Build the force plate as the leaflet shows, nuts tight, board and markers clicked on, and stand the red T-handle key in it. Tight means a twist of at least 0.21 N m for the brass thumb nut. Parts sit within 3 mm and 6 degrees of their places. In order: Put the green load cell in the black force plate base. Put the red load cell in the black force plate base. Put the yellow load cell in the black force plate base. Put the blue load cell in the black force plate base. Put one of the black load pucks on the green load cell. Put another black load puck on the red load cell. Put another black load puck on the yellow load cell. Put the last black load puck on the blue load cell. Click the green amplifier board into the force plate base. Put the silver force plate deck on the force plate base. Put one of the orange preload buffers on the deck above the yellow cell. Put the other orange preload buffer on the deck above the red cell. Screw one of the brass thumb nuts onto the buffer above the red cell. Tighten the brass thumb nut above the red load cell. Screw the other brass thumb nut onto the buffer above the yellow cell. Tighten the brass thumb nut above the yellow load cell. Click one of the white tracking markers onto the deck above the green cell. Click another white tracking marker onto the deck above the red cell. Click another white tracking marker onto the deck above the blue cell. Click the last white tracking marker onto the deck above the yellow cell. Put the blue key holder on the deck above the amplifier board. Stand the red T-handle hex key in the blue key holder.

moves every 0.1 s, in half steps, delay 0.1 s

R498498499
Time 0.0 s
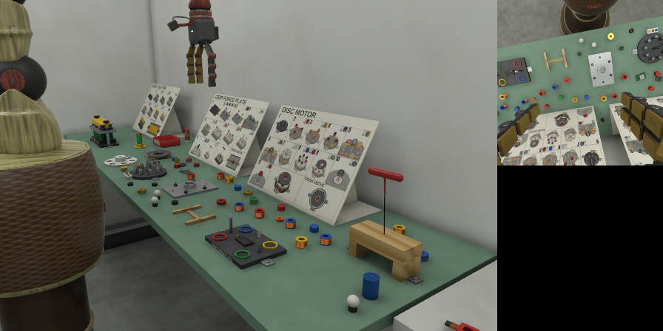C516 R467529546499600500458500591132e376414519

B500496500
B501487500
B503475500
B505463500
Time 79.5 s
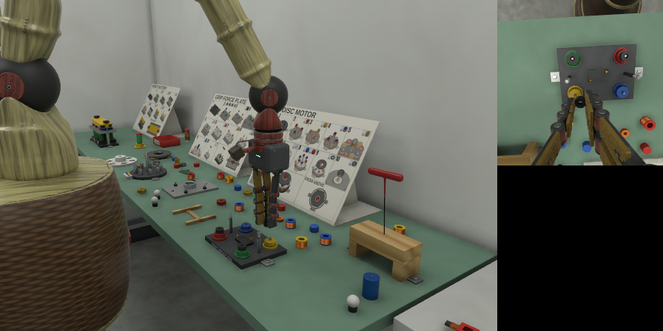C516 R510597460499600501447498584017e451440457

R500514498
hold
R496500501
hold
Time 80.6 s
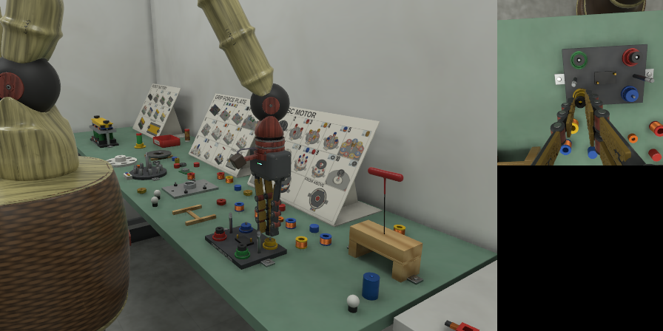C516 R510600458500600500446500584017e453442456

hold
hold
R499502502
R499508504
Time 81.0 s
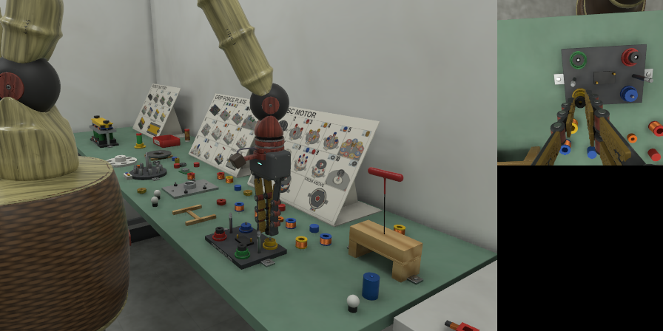C516 R510600459500600500446500584017e453442456

R499512502
R500514500
R500512500
R498510500500500498513
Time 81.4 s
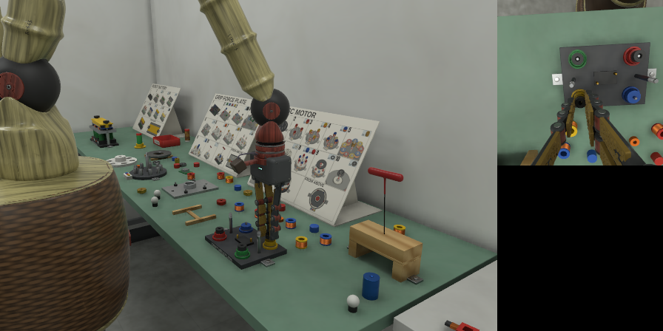C516 R510604459500600500446499584017e455444457

hold
hold
hold
hold
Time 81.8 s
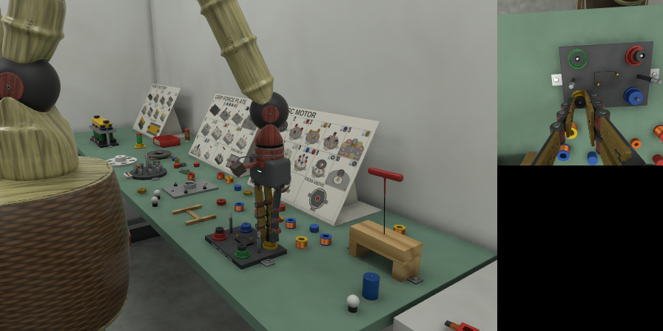C516 R510605459500600500446500584021e456445457

hold
hold
hold
R498486500
R499476502500498500500
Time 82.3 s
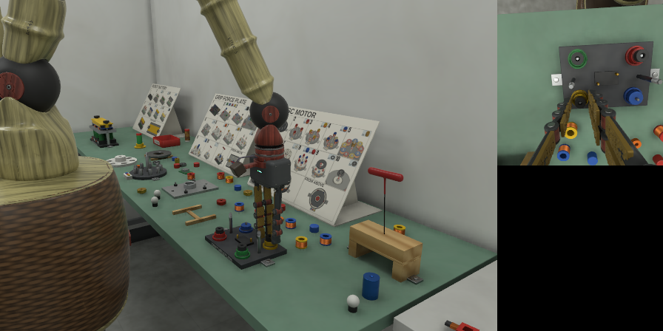C516 R510605459500600500446500584030e456445457

R497466515500494500500
R494462534500488500500
R491462564498478499500
R489468589498470499503
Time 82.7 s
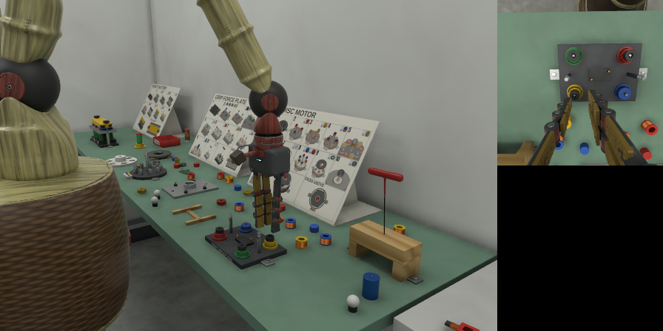C516 R510598464501600500441500581030e452441458

R484474605498464499503
R481478610498462499500
R478482612498460499500
R474486611500460498500
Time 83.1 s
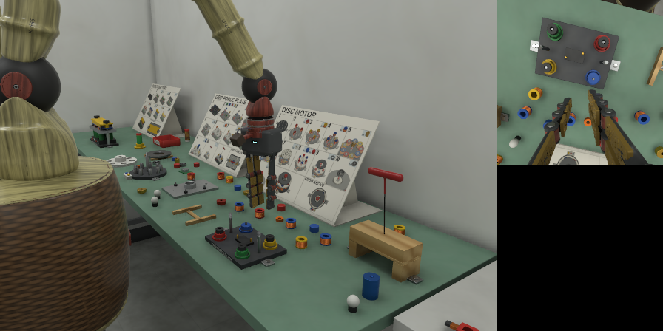C516 R507593485502600497423503563031e447438469

R472488612501460498500
R469490610501460498500
R469492608501460498500
R467494609501460498500
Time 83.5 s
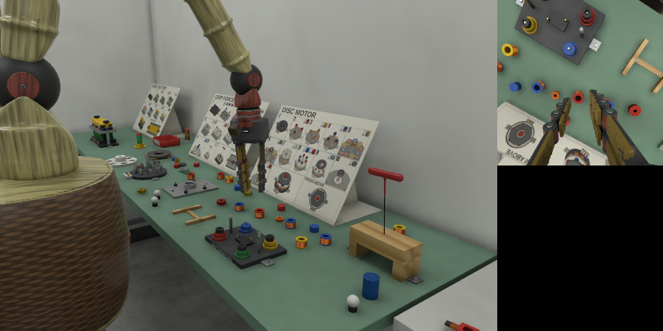C516 R500592509505600497408506538033e442437481

R465496609501462498500
R465496609501462496500
R469498608501460496500
R471498610501460498500
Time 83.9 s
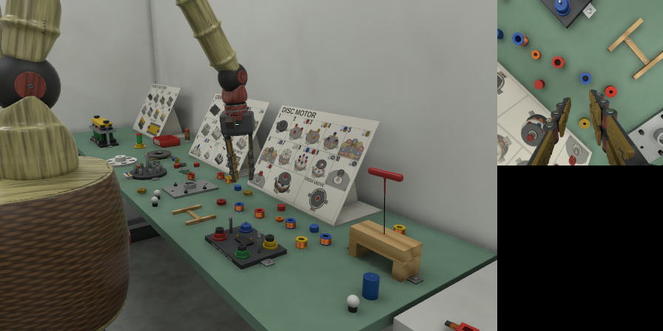C516 R493591532508600498401509511033e437437492

R476500611501460498500
R479504610503460497500
R488506610503460497500
R498506610503460497500
